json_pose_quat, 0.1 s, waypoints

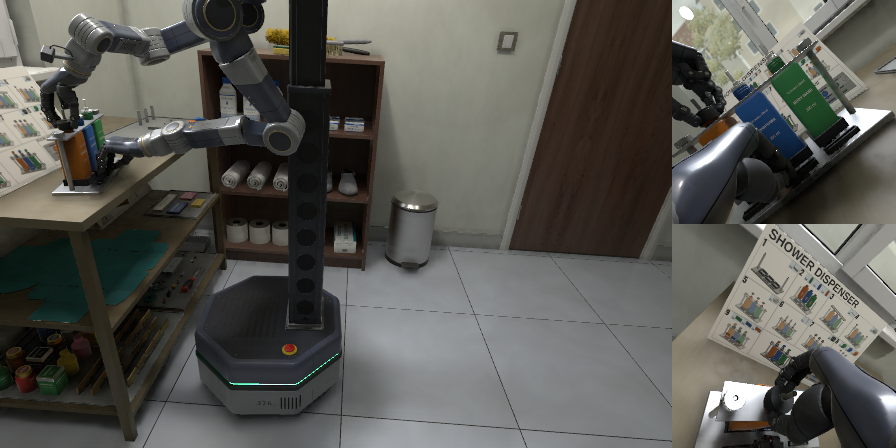R 490 116 932, 0 1 -100, 96 -26 0, 28, tips 14 24 124, 24 68 125, 6 67 125, -10 42 57, -22 41 52. L 438 51 790, 58 -2 -82, -82 2 -58, 0, tips 12 -48 121, 21 -47 125, 4 -53 127, -12 -47 121, -28 -49 110. Base. Camera -144 1173 1199, -5 -89 -45, -100 3 5
{"right": {"position": [0.490, 0.116, 0.932], "rotation": [0.005, -0.795, -0.607, -0.002], "gripper": 0.028, "thumb": [0.014, 0.024, 0.124], "index": [0.024, 0.068, 0.125], "middle": [0.006, 0.067, 0.125], "ring": [-0.010, 0.042, 0.057], "little": [-0.022, 0.041, 0.052]}, "left": {"position": [0.438, 0.051, 0.790], "rotation": [0.208, -0.666, 0.683, -0.218], "gripper": 0.000, "thumb": [0.012, -0.048, 0.121], "index": [0.021, -0.047, 0.125], "middle": [0.004, -0.053, 0.127], "ring": [-0.012, -0.047, 0.121], "little": [-0.028, -0.049, 0.110]}, "base": [0.000, 0.000, 0.000]}

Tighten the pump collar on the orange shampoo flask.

{"right": {"rotation": [0.001, -0.920, -0.392, 0.001], "gripper": 0.013, "thumb": [0.017, 0.040, 0.120], "index": [0.023, 0.062, 0.124], "middle": [0.006, 0.062, 0.123], "ring": [-0.010, 0.043, 0.056], "little": [-0.021, 0.041, 0.051]}, "left": {"position": [0.438, 0.051, 0.786], "rotation": [0.207, -0.666, 0.683, -0.216], "thumb": [0.016, -0.047, 0.122], "index": [0.020, -0.043, 0.123], "middle": [0.004, -0.047, 0.124], "ring": [-0.012, -0.047, 0.122]}, "base": [0.001, 0.000, 0.000]}
